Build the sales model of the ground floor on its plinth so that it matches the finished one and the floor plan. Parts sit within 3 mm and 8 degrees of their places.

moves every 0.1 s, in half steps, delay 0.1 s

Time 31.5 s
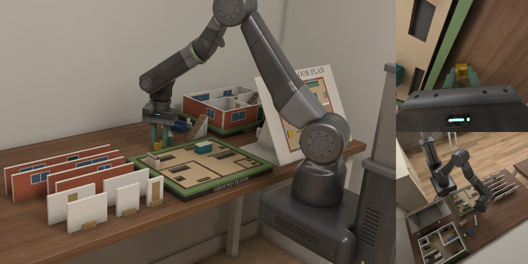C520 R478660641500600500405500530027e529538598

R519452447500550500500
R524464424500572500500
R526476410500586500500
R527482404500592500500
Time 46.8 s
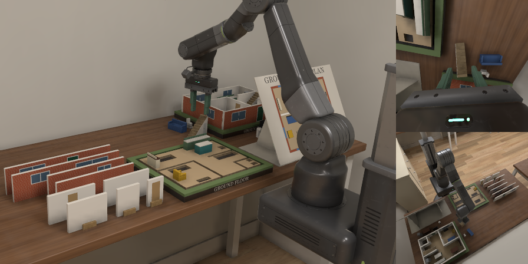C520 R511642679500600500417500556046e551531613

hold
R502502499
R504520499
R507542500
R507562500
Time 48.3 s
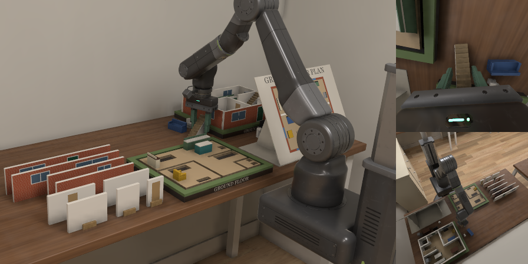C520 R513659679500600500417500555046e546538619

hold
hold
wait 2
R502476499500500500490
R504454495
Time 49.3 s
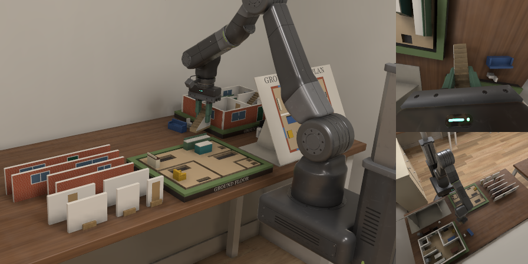C520 R515647675500600500418500557029e552530612

R532424408500514500500
R535426404499516498500
R539430400499516498500
R544434397497516500500
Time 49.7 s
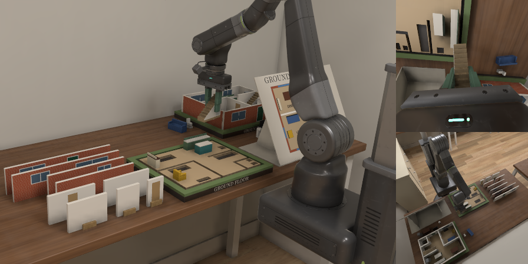C520 R522631656500600501425499566029e565518594

R547448397498516501500
R546464403500514500500
R538484419499512498500
R529504437497510500500
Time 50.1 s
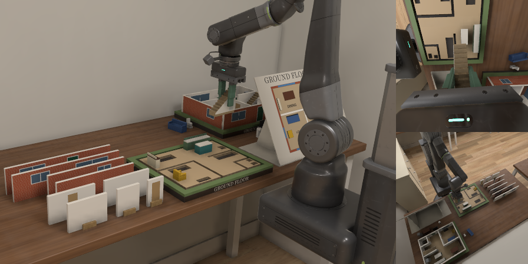C520 R532620635499600501433499574029e583511575

R515538462
R503568483
R497596495
R498608497
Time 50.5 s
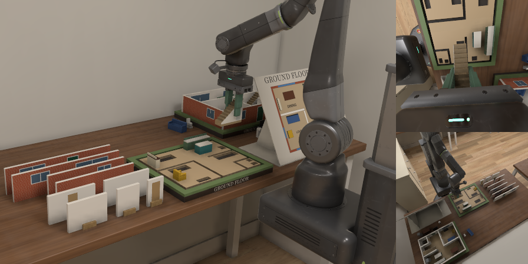C520 R536627626500600500436500577029e584511573

R500594497
R502570499
R504542499
R504522499
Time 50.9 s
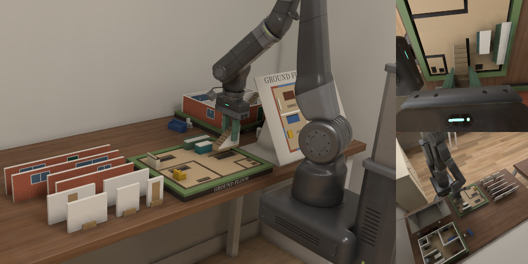C520 R535647626500600500436500577029e570514583

R503510500
R501506502
R501504502
hold
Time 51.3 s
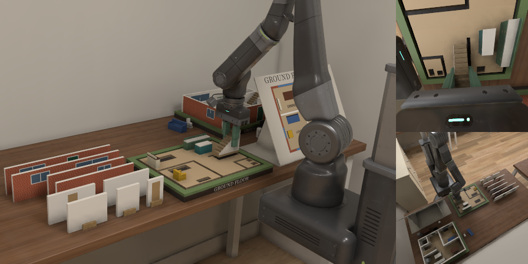C520 R536651626500600500436500577029e567515585

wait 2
R502498499
R504500499
R504504499
R503508498
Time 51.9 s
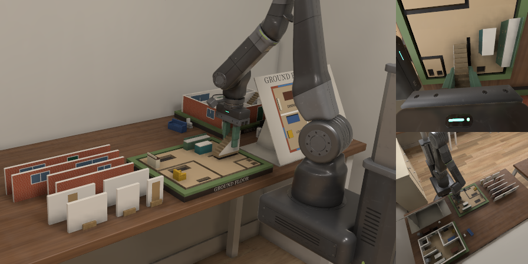C520 R536651626500600500436500577029e567515585

R503508498
R504508499
R504508502
R504508499
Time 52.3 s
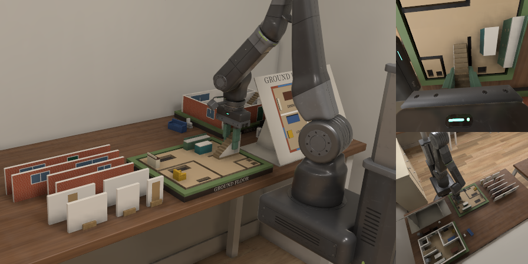C520 R536653626499600501436499577029e566516586

R502506499
hold
hold
hold
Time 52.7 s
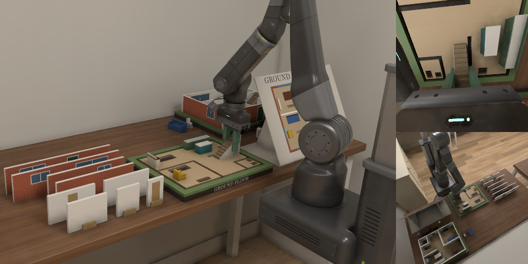C520 R536655626500600500436499577029e564517587

R502498499500500500515
R502498499500500500509
hold
hold
hold
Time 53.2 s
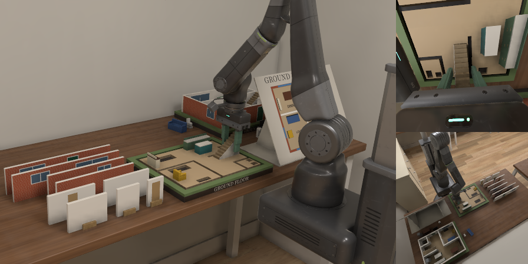C520 R537654626500600500436500577044e564516587

hold
hold
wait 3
R502480499
R500456500
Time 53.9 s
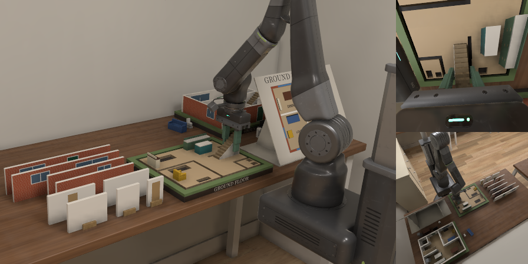C520 R537654626500600500436500577038e564516587

R499426498
R499406498
R499398498
R498404501
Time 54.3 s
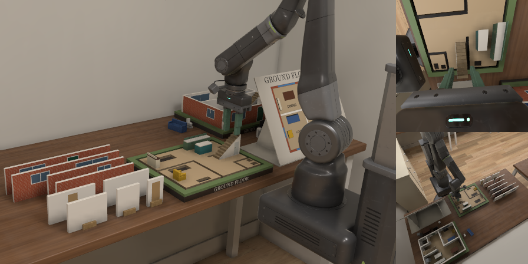C520 R536635626499600501436499577038e580511576

R493426507499504498500
R486454518499512498508
R471482543500526500500
R457500567500540500500
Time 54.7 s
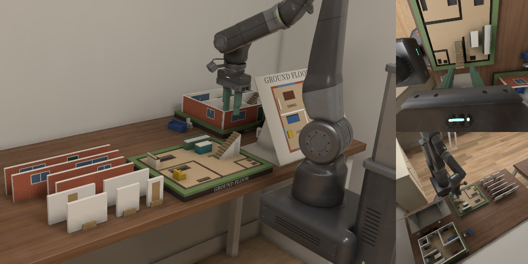C520 R533623630500600500444499583038e583511574

R447510587500550500500
R442512598500556500500
R439520597500556500500
R437530594500554500500
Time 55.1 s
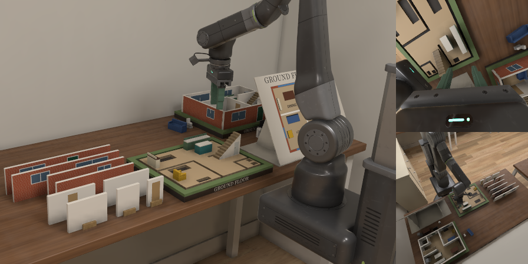C520 R521626650500600500480500598046e567516589

R438540589503554500500
R441548586503554500500
R441552586501554502500
R441556589501552502500
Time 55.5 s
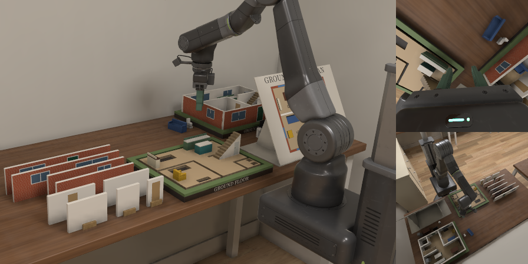C520 R509635667501600500515500599046e555524602

R441556589503552500500
R442554588503550500500
R451548577501544502500
R464540563501536502500
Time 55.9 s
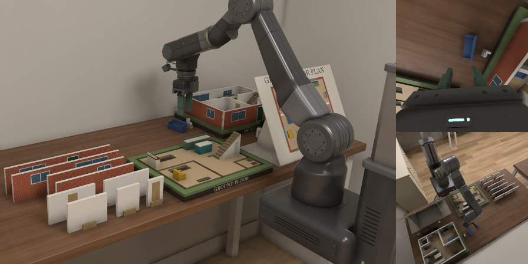C520 R496647686501600500550499586046e542539618

R476528542501524502500
R486518525501514502500
R493508510
hold
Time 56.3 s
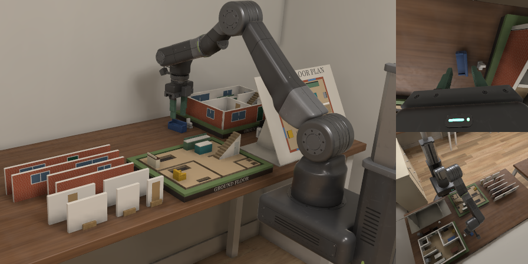C520 R492653694500600500564500577046e536549626

hold
hold
hold
R503510500
R504522499
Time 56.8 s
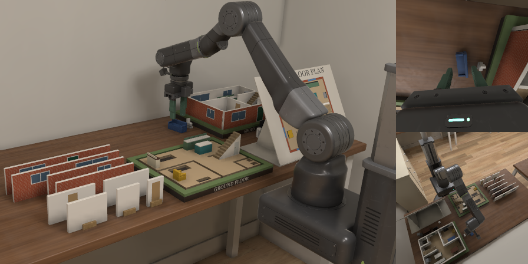C520 R491654694500600500564500577046e536550626

R504534499
R502538499
R502530499
R502518499
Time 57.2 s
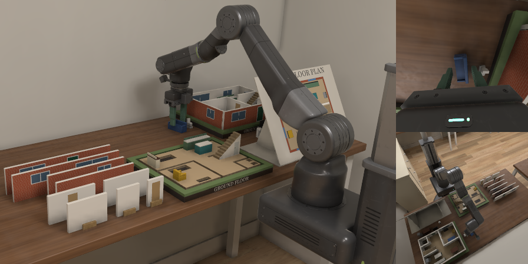C520 R492661694500600500564500577046e534553628

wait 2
R502498499500500500477
hold
R502500499
hold
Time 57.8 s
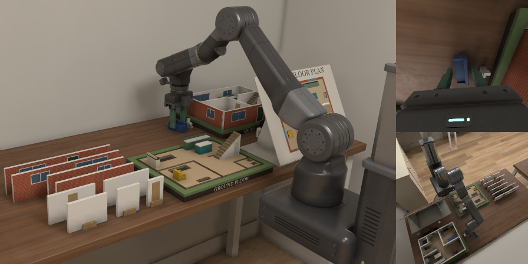C520 R492662694500600500564500577046e534554628

hold
hold
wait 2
R502480496500498500490
R501464487500494500500
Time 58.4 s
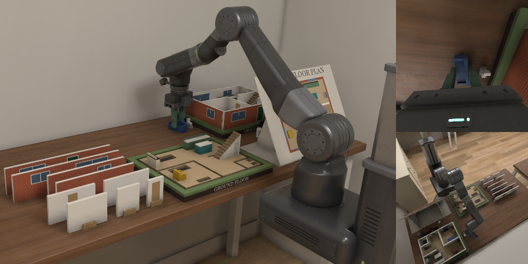C520 R492662694500600500564500577030e534554628

R499458464501486502500
R499462437500476500500
R502464410500466500500
R502468393500460500500
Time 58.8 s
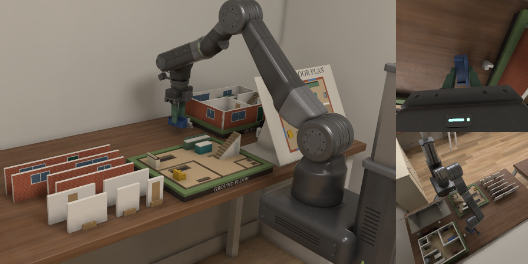C520 R492655687500600500555500583029e536547622

R503468384500456500500
R507470382499454498500
R507470382499454498500
R503472380500456500500
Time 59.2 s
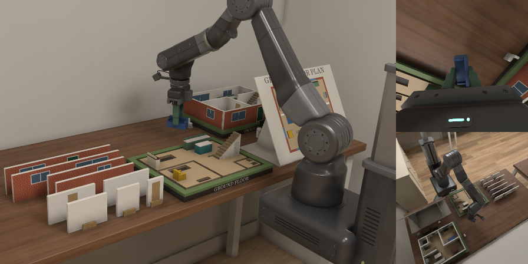C520 R492648664500600501526499597029e540534607

R504478382500454500500
R508486384499454498500
R509494383497454500500
R511498381498454501500
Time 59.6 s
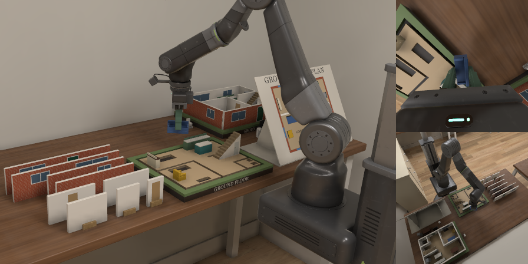C520 R493644638500600501492499600029e546525592

R508506381500454500500
R504512382499454498500
R505518386497456500500
R509522393498460501500
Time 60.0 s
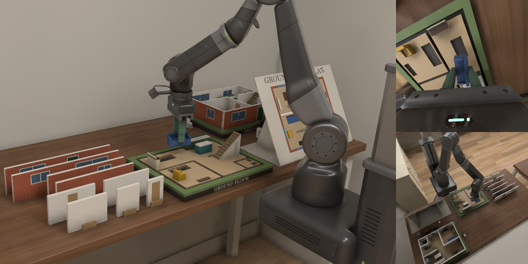C520 R494645613500600501459499591029e550521579

R510526414498468501500
R507526438500478500500
R504522468499488498500
R503516488
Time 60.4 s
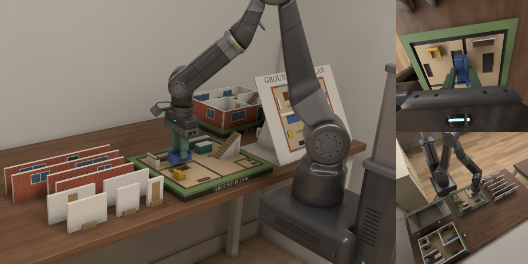C520 R496651594500600501438499579029e549520571

R503512498498498501500
R503508500
hold
hold
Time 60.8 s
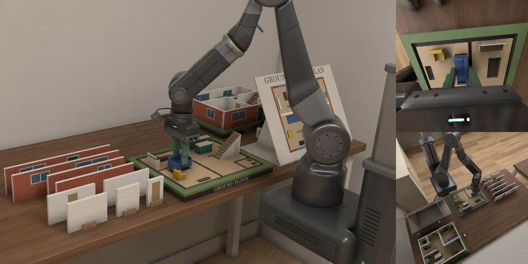C520 R496654592500600500436500577029e547521571

R502498499
hold
hold
R501502502
R501504502
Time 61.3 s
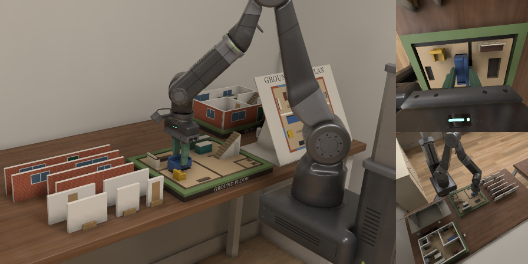C520 R496654592500600500436500577029e547521571

R503506500
R502508499
R502508499
R500508500
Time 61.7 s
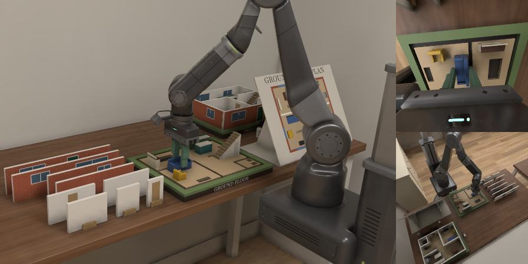C520 R496656592500600500436500577029e546522571

R501508502
R500508500
R502504499
hold
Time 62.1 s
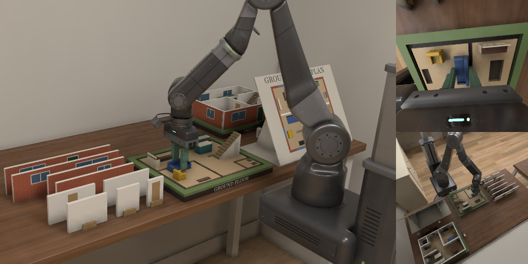C520 R496658592500600500436500577029e544523571

hold
R502500499500500500514
R502500499500500500509
hold
hold
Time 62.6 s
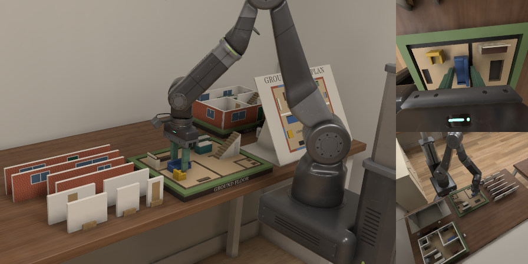C520 R496658592500600500436500577043e544523571

hold
hold
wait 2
R503478500
R504456502
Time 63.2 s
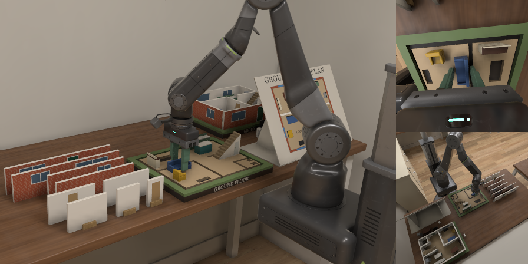C520 R496658592500600500436500577038e544523571

R507440510
R515436521500500500488
R533440543
R551450564
